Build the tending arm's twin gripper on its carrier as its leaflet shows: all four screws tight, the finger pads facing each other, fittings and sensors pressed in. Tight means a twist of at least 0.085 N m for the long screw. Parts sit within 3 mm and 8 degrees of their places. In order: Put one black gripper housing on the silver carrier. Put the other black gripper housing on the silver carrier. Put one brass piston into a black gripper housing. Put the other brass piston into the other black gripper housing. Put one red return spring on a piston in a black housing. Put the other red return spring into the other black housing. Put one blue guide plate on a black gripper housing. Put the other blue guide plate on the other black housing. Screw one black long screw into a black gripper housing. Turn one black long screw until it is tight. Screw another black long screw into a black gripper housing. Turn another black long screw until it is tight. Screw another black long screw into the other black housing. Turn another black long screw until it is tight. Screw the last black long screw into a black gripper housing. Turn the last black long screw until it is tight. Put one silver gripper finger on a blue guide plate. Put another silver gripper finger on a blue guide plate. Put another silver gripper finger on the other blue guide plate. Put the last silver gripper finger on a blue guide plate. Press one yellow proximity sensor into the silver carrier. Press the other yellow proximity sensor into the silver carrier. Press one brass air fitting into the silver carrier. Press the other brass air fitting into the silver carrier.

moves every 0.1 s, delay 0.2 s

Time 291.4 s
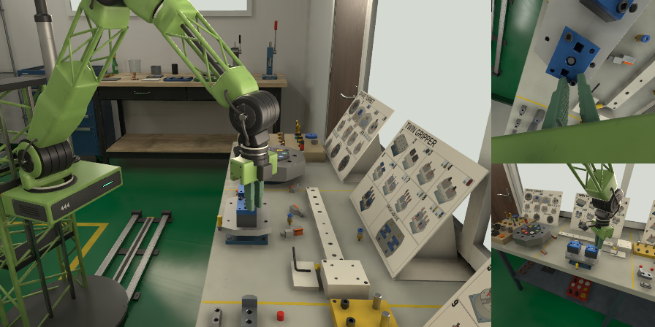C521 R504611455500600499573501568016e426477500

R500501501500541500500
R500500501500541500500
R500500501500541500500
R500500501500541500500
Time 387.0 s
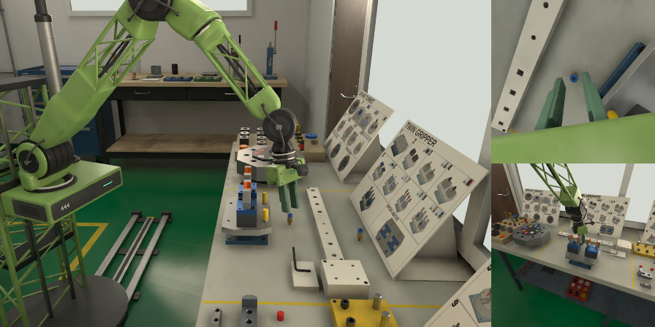C521 R533626482514598486428500430028e443485518

R500515500
R500513500
R500510500
R500507500
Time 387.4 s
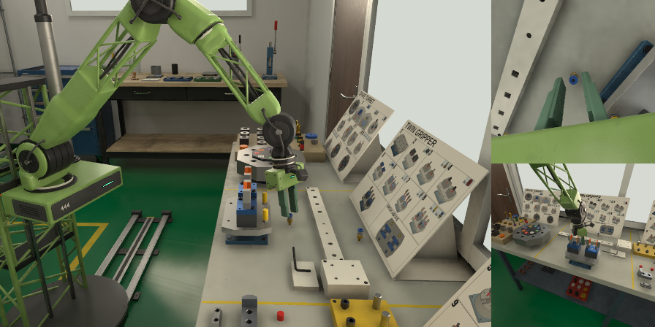C521 R533632482514598486428500430028e446488517

hold
hold
R500500500
hold
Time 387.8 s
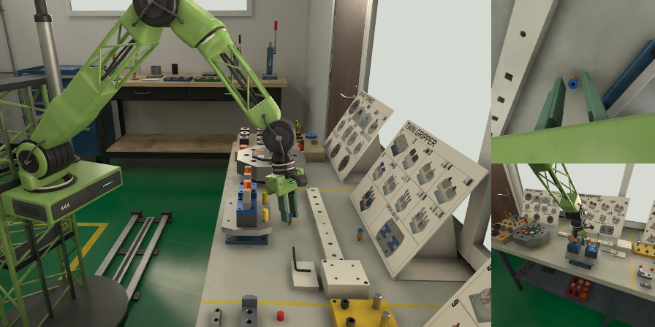C521 R533634482514598486428500430028e447489517

R500500500501500500480
hold
R500500500500500500500
hold
hold
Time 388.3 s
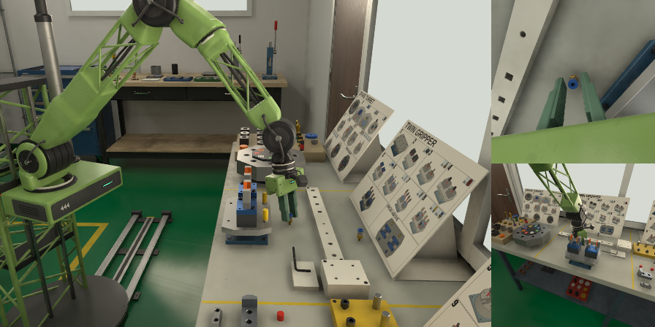C521 R533634482514598487428501431014e447489517

hold
hold
hold
R500498500
R499489500500499500500
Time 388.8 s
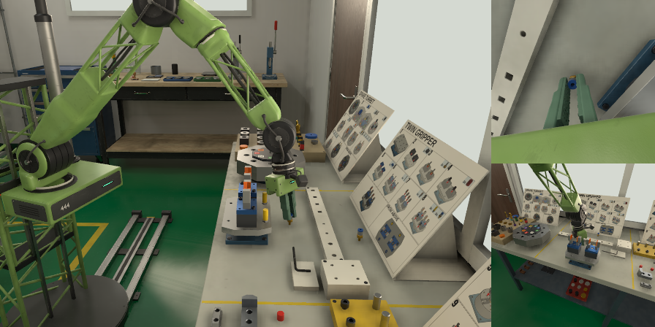C521 R533634482514598487428501431013e447489517

R499477500500498500500
R497462501500497500500
R494452502501495501500
R490447502501492501500
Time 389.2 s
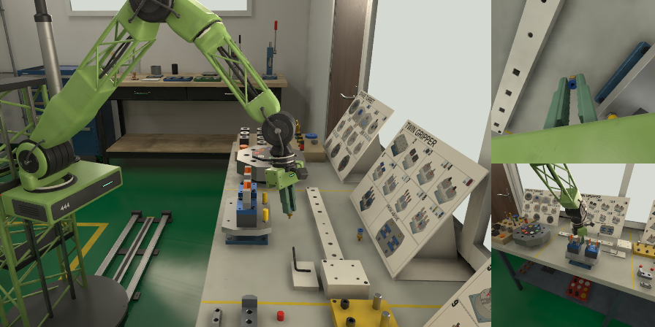C521 R533624482515598487430501428013e442484518

R487447502501490501500
R478448503501487501500
R470452503501485501500
R462461503501482500500
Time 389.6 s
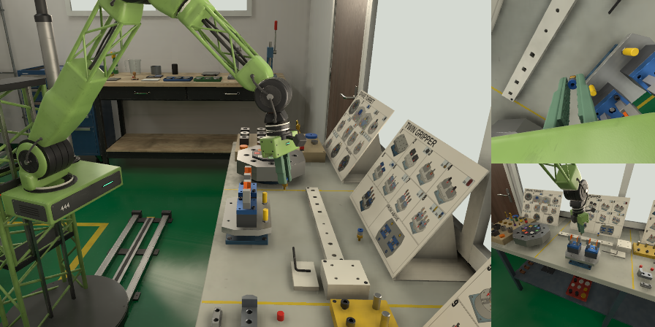C521 R526601484515598490442501418013e427471521

R456472503501479500500
R451488504501478500500
R452507504500477500500
R459527503500479499500
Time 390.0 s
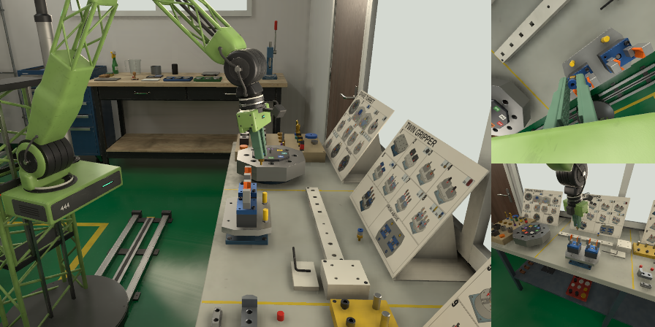C521 R505589486518598497474502404013e408459523

R468541502499483499500
R480548501499488500500
R490546501500493500500
R497537500500497500500
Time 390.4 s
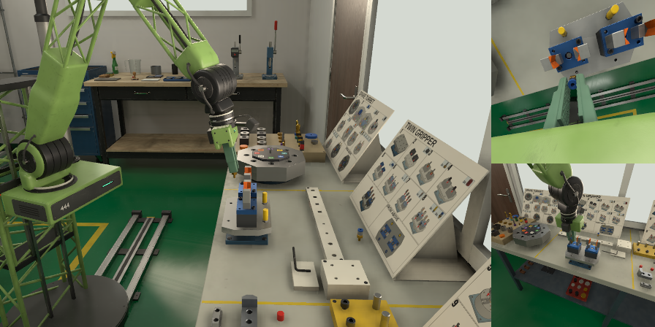C521 R493604487520598500495501400013e407459520

R500527499
R500514499
hold
hold
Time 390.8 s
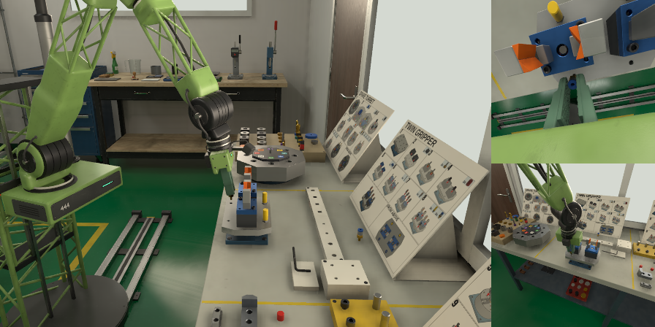C521 R492617487520598501498501400013e414464516

hold
hold
R500501500
R499503500
R499504500
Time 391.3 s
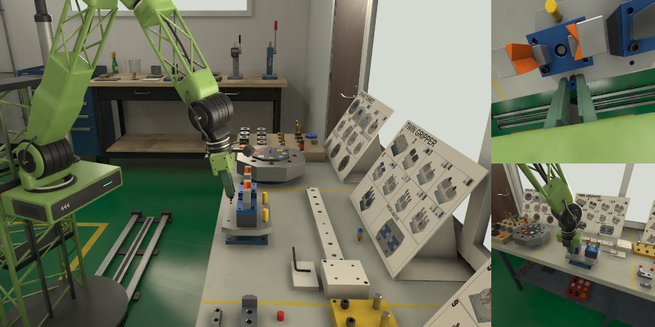C521 R492617487520598501498501400013e414464516

R499504500
R499505500
R500506500
R499507500
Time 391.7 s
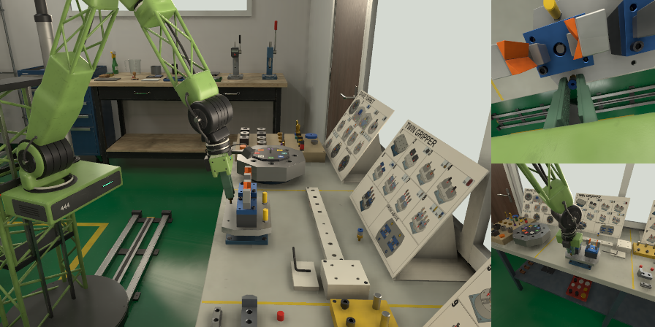C521 R492619487520598501498501400013e415464515

R499508500
R499505500
R499503500
hold
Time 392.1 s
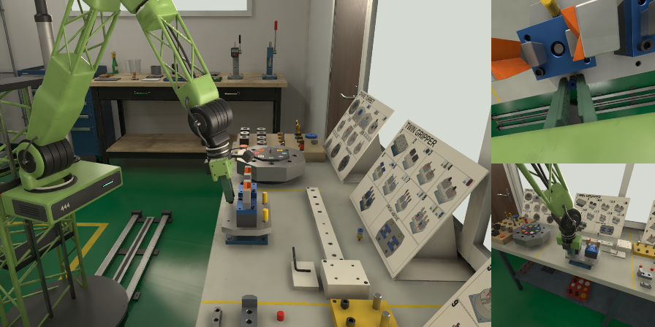C521 R492621487520598501498501400013e416466515

hold
R499501500
R500499500
hold
hold
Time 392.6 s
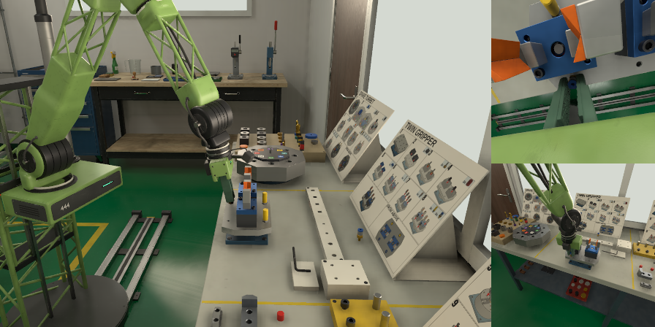C521 R492621487520598501498501400013e416466515

R500499500500500499515
hold
hold
hold
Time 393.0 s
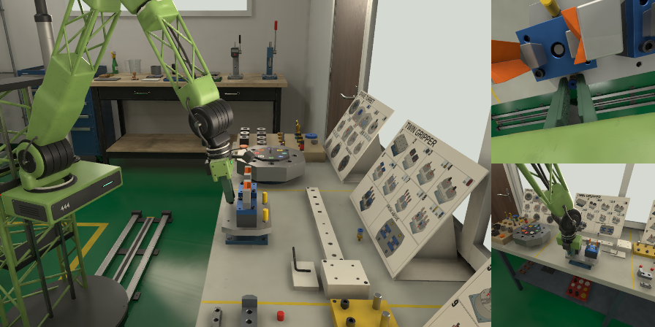C521 R492621487520598501498501400016e416466515

hold
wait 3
R500493500
R500480500
R499465500
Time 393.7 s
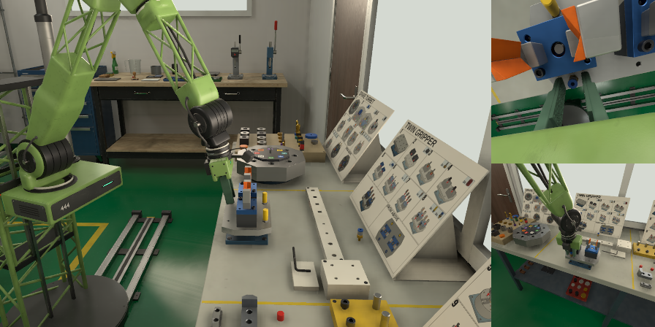C521 R492620487520598501498501400028e415465515

R500453499
R507449498
R517452496
R531467492
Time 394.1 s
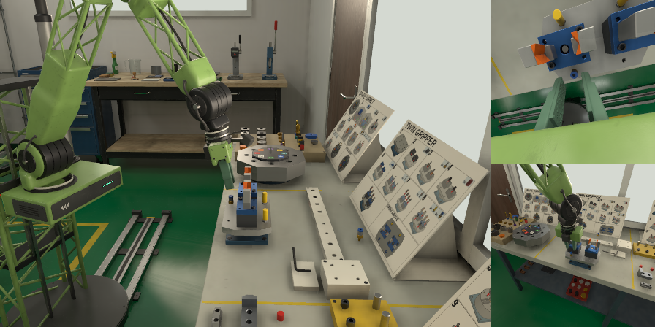C521 R493601487521598501498501400028e404457520

R545484487
R556499484
R560506484500499500500
R559508485
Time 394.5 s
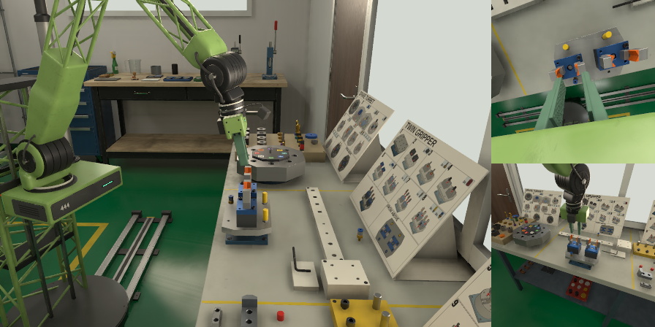C521 R511591481520598501498501400028e411462518

R559511485
R558513485499500499500
R557517485
R556520485
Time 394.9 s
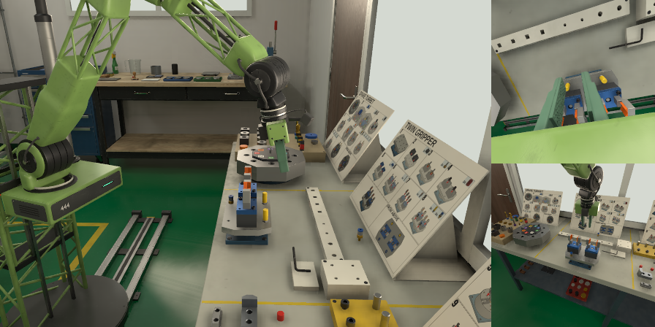C521 R537595475520598501499501400028e430476513

R555523485
R554526486
R551532486
R544537488
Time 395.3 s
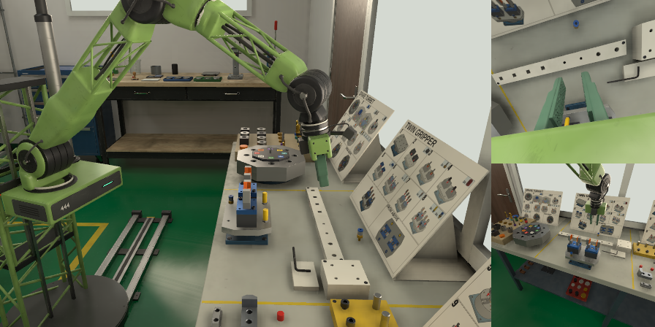C521 R560604468520598500499501400028e449495507

R535540491
R524537494
R513533496
R505522498
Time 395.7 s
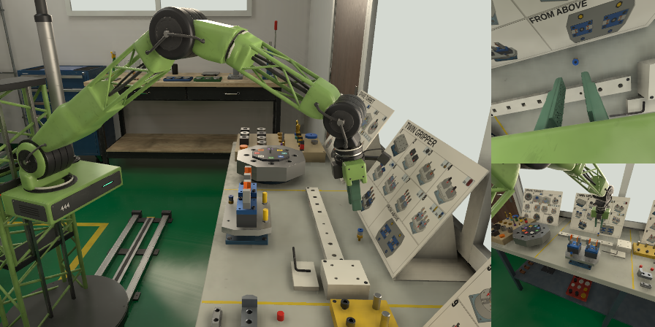C521 R576620464520598501499501400028e463514502

R501510500
hold
hold
R500501500
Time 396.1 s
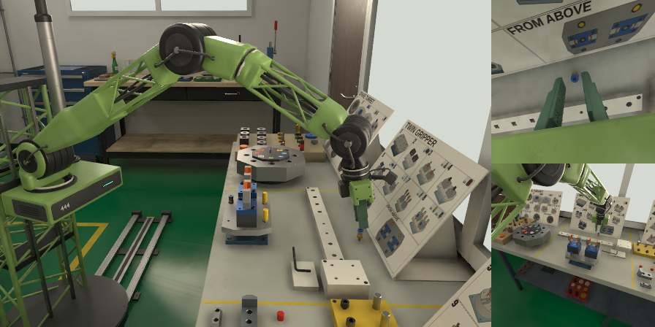C521 R577626463520598500499501400028e465517502

hold
R500501499
R499506498
R498512498
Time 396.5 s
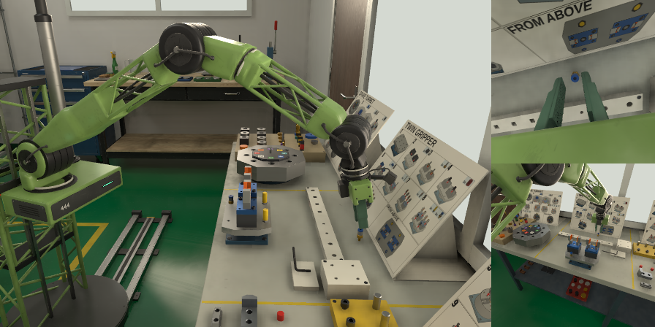C521 R577627463520598500499501400028e465517502

R499515499
R500514499
R500511500
R500508501
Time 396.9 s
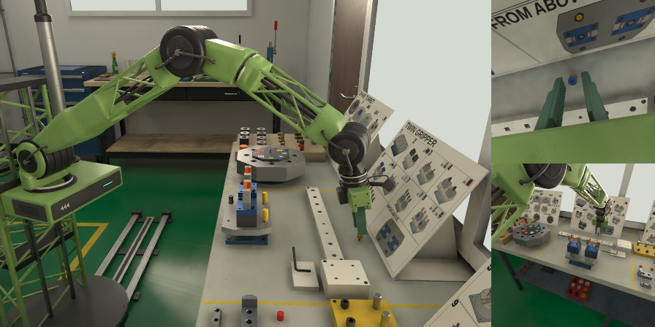C521 R577633463520598500499501400028e466519501

hold
hold
hold
hold
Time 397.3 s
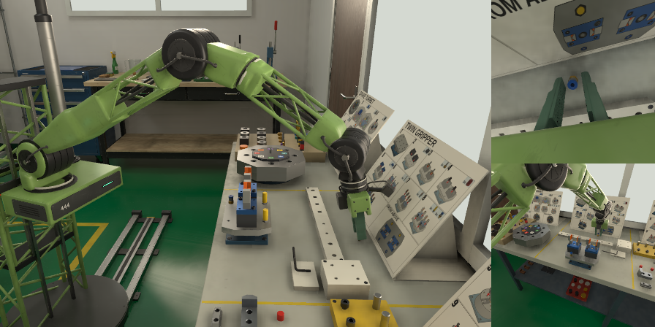C521 R577634463520598500499501400028e466520501

R500500500500500500480
hold
hold
hold
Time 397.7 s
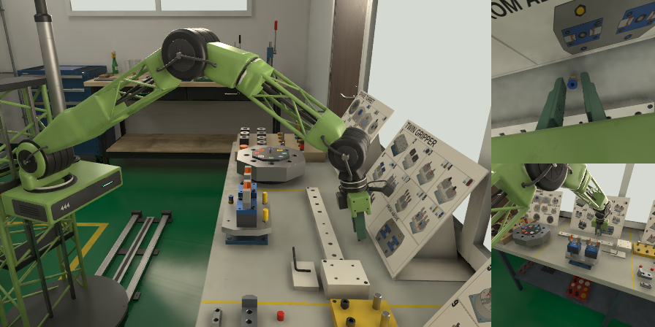C521 R577634463520598500499501400013e466520501

hold
hold
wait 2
R500498500
R500489500
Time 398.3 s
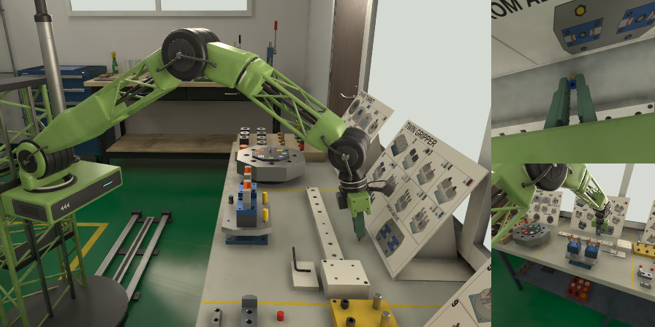C521 R577634463520598500499501400012e466520501

R498476500
R493463499
R488455498
R479450499
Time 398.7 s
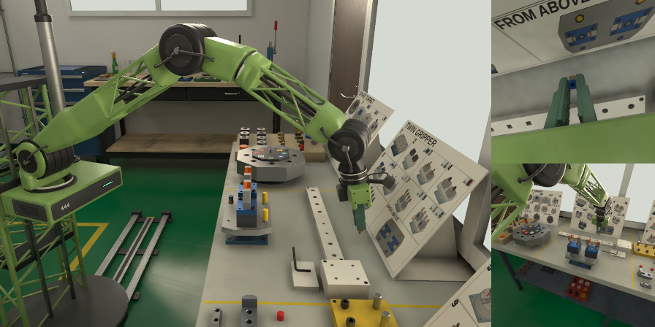C521 R576624463521598500499500400012e463515502

R471450500
R465452500
R460457499
R454464500
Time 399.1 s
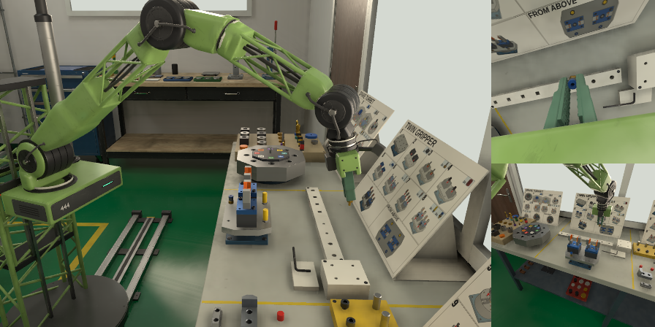C521 R562600462521598500499500400012e450498504

R449469501
R446475500
R444479499
R443485498
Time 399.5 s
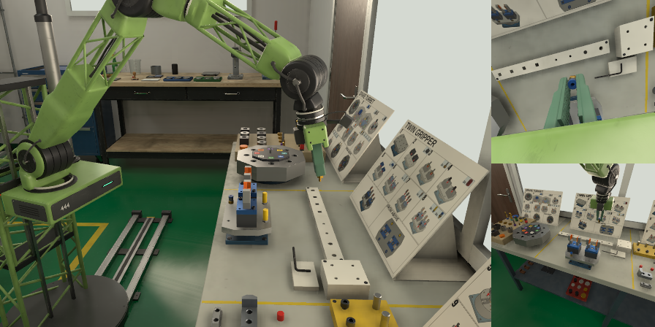C521 R539588463521598500499500400012e432479507

R442490498
R442496499
R442500500
R444508498
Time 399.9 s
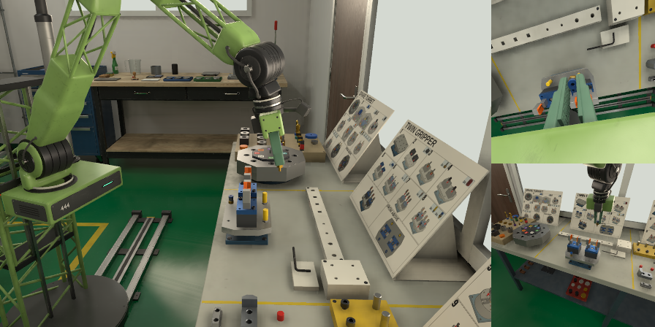C521 R513584462521598500499500400012e413465509

R448518497
R461533499
R475545501500501501500
R489550501
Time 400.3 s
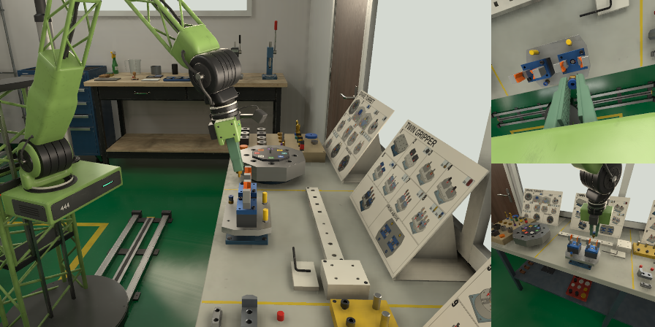C521 R493595462521598500499501400012e402459509

R497547499
R499539499
R499530500
R499515501
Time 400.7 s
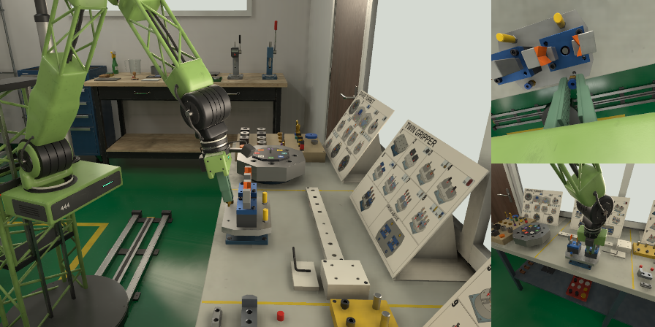C521 R492613462520598500498501400012e411466503

R500505500
R499500500
hold
hold
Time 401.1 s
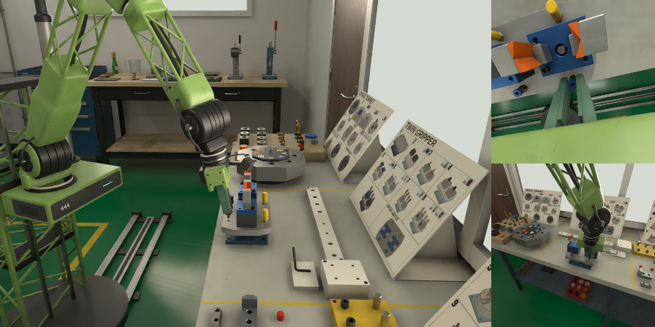C521 R491617462520598500498501400012e413468502

R499501500
R499503500
R499505500
R500505500
R500505500
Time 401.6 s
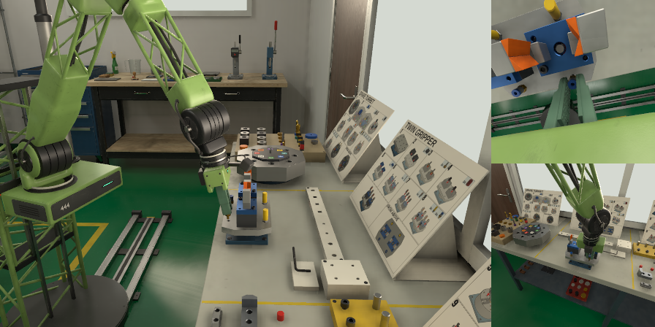C521 R491618462520598500498501400012e413468501

R500506500
R499506500
R499508499
R499506499
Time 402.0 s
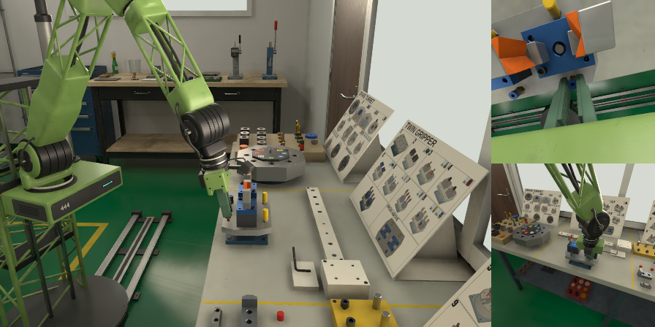C521 R491620462521598500498501400012e415469501

R499504499
hold
hold
R499501500
R499500500
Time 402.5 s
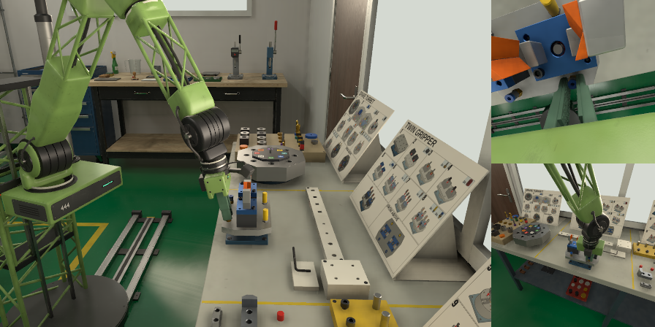C521 R491621462520598500498501400012e415470500

hold
hold
R500499499
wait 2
R500500500
hold
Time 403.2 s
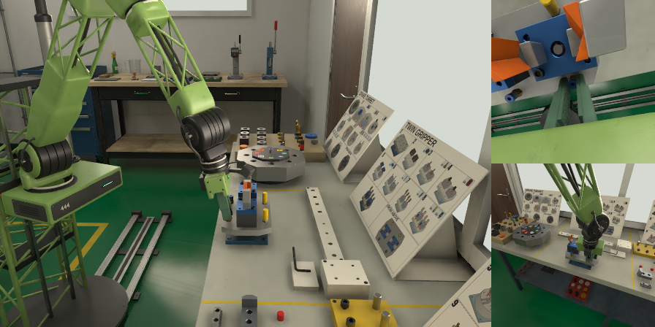C521 R491621462520598500498500400012e415470500

hold
hold
R500500500500500500514
R500500500500500500509
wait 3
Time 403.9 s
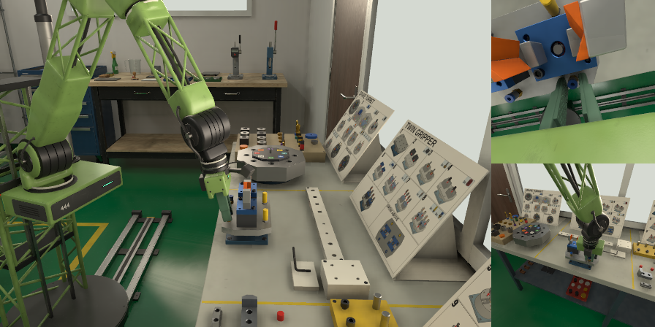C521 R491621462520598500498500400021e415470501

hold
R500496500
R500487501
R499475501
R498464500
R495458499
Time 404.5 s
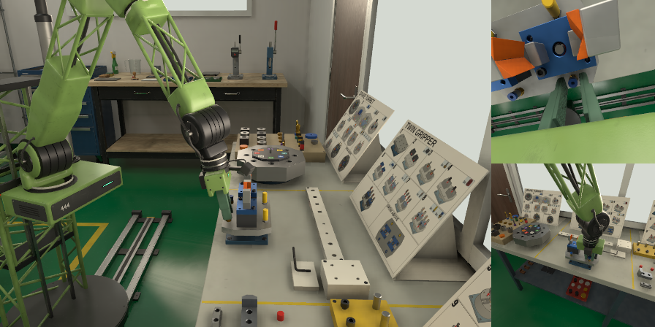C521 R491615462520598500498500400021e412467503

R491454500
R486455501
R481461500
R480471500
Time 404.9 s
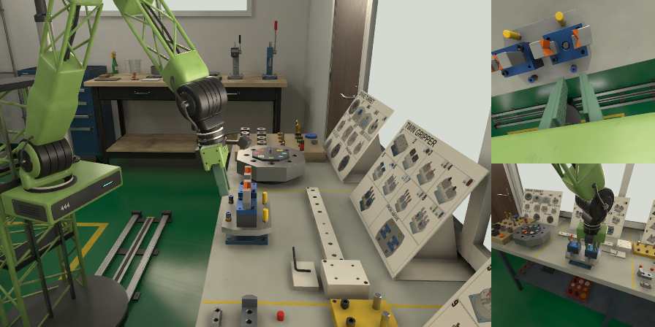C521 R488598462520598500498500400021e400458509

R482483500
R486492500
R492497500
R498499500
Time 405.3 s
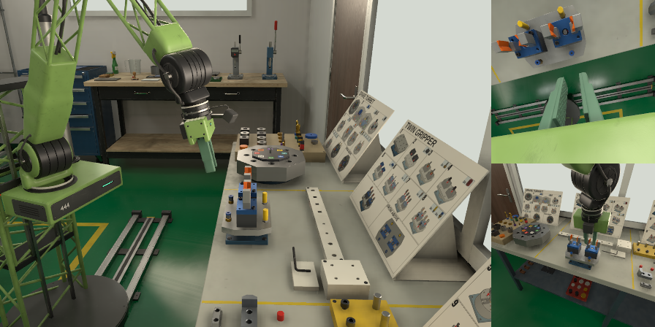C521 R480587462520598500498500400021e390453513

hold
hold
hold
hold
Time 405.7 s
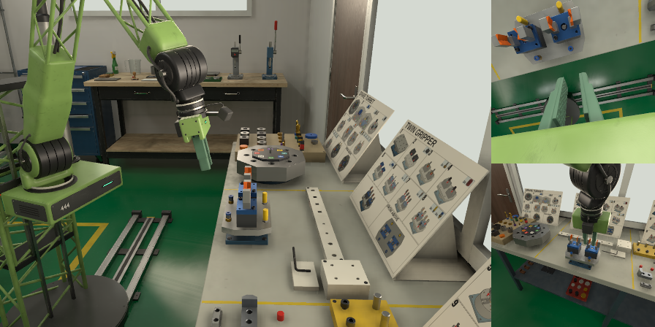C521 R479587462520598500498500400021e390453513

hold
hold
hold
hold
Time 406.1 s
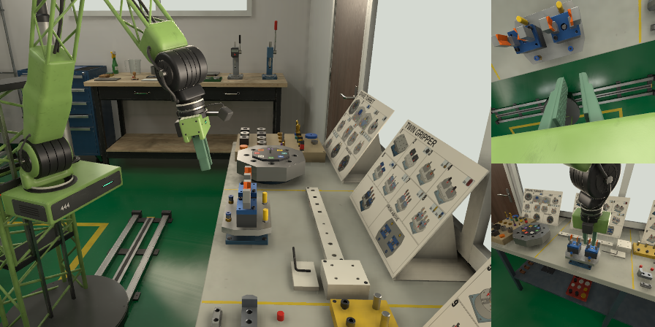C521 R479587462520598500498500400021e390453513

hold
hold
hold
hold
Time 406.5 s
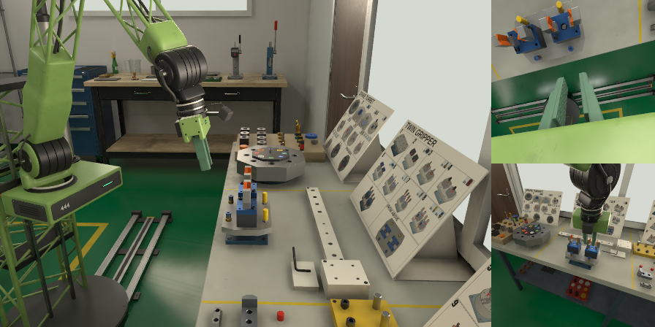C521 R479587462520598500498500400021e390453513

done
